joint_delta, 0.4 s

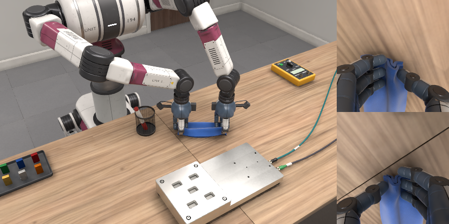R joints 94 -11 66 71 -89 -67 -66, 491 134 21, 2 -1 -100, -86 51 -3, 18, tips 0 -16 141, 23 17 144, 0 19 144, -23 20 144. L joints 121 -6 -14 89 37 -27 116, 577 283 21, 3 -1 -100, 86 -51 3, 17, tips 0 16 141, 23 -19 145, 0 -20 144, -23 -20 144. Torso joints 179. Camera 1339 -414 920, -68 39 -62, 51 86 -1

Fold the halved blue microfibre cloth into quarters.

R499498499497499500499504t500495504i500501502m500499502r500499501 L498502501499501502499504t500505504i500500501m500501501r500501502
